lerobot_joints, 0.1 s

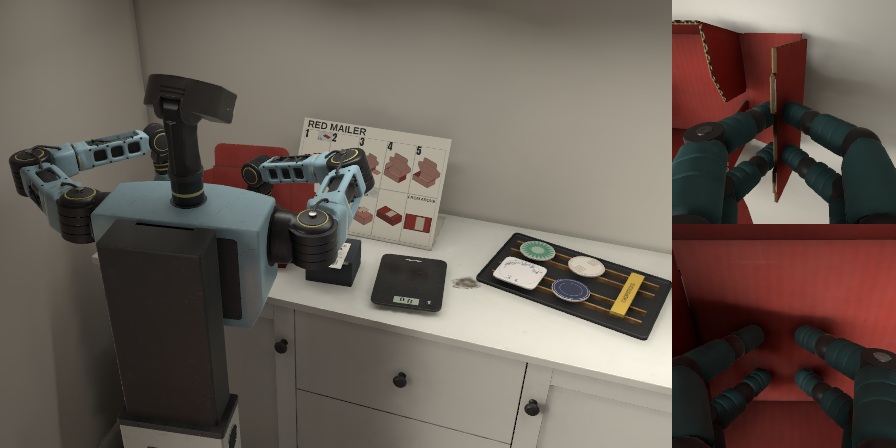R joints 94 12 -110 80 97 -73 -26, 486 -14 16, 0 -1 -100, -4 100 -1, 21, tips 19 -22 129, 19 15 129, -19 16 129, -19 -19 129. L joints 86 56 -86 105 94 -84 -39, 467 203 92, 0 -16 -99, -4 99 -16, 0, tips 18 5 129, 19 -8 131, -19 -8 131, -19 5 129. Torso joints 727. Base. Camera -1089 -471 1056, 85 14 -51, 17 -99 1
{"right_j1.pos": 94.0, "right_j2.pos": 11.8, "right_j3.pos": -109.7, "right_j4.pos": 79.8, "right_j5.pos": 97.0, "right_j6.pos": -72.7, "right_j7.pos": -26.1, "right_grip.pos": 19, "right_thumb_x.pos": 18.7, "right_thumb_y.pos": -21.9, "right_thumb_z.pos": 129.4, "right_index_x.pos": 18.6, "right_index_y.pos": 15.5, "right_index_z.pos": 128.6, "right_middle_x.pos": -18.6, "right_middle_y.pos": 16.1, "right_middle_z.pos": 128.8, "right_ring_x.pos": -18.6, "right_ring_y.pos": -18.5, "right_ring_z.pos": 129.3, "left_j1.pos": 85.8, "left_j2.pos": 55.9, "left_j3.pos": -85.9, "left_j4.pos": 104.8, "left_j5.pos": 93.7, "left_j6.pos": -84.3, "left_j7.pos": -39.2, "left_grip.pos": 0, "left_thumb_x.pos": 18.4, "left_thumb_y.pos": 5.2, "left_thumb_z.pos": 129.0, "left_index_x.pos": 18.6, "left_index_y.pos": -7.9, "left_index_z.pos": 130.7, "left_middle_x.pos": -18.6, "left_middle_y.pos": -7.8, "left_middle_z.pos": 131.0, "left_ring_x.pos": -18.6, "left_ring_y.pos": 5.1, "left_ring_z.pos": 129.2, "t1.pos": 727.3, "forward.pos": 0.0, "left.pos": 0.0, "turn_left.pos": 0.0}

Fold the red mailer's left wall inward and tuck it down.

{"right_j1.pos": 93.0, "right_j2.pos": 11.9, "right_j3.pos": -110.2, "right_j4.pos": 79.6, "right_j5.pos": 96.5, "right_j6.pos": -71.5, "right_j7.pos": -26.2, "right_grip.pos": 23, "right_thumb_x.pos": 18.7, "right_thumb_y.pos": -21.7, "right_thumb_z.pos": 130.3, "right_index_x.pos": 18.6, "right_index_y.pos": 20.7, "right_index_z.pos": 130.7, "right_middle_x.pos": -18.6, "right_middle_y.pos": 20.3, "right_middle_z.pos": 130.8, "right_ring_x.pos": -18.6, "right_ring_y.pos": -20.4, "right_ring_z.pos": 130.3, "left_j1.pos": 90.8, "left_j2.pos": 44.1, "left_j3.pos": -89.8, "left_j4.pos": 102.0, "left_j5.pos": 89.3, "left_j6.pos": -93.3, "left_j7.pos": -30.0, "left_grip.pos": 0, "left_thumb_x.pos": 18.3, "left_thumb_y.pos": -9.2, "left_thumb_z.pos": 121.4, "left_index_x.pos": 18.6, "left_index_y.pos": 19.4, "left_index_z.pos": 113.5, "left_middle_x.pos": -18.6, "left_middle_y.pos": 19.3, "left_middle_z.pos": 113.7, "left_ring_x.pos": -18.6, "left_ring_y.pos": -18.6, "left_ring_z.pos": 115.3, "t1.pos": 722.3, "forward.pos": 0.0, "left.pos": 0.0, "turn_left.pos": 0.0}
